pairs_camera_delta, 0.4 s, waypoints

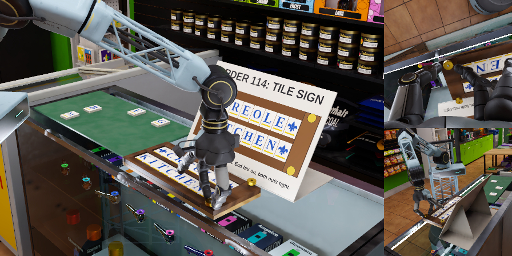R 48 162 1219, -2 91 41, -39 -38 84, 27, tips 0 -26 176, 30 124 157, 0 24 178, -30 120 161. Camera 678, 1 -92 -39

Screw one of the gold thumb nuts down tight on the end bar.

position x=-1 y=+0 z=+0 rotation rx=+0.0 ry=-10.0 rz=-3.7 grip=+2 thumb thumb_x=+0 thumb_y=-2 thumb_z=+0 index index_x=+0 index_y=+1 index_z=-1 middle middle_x=+0 middle_y=+1 middle_z=+0 ring ring_x=+0 ring_y=+4 ring_z=-4
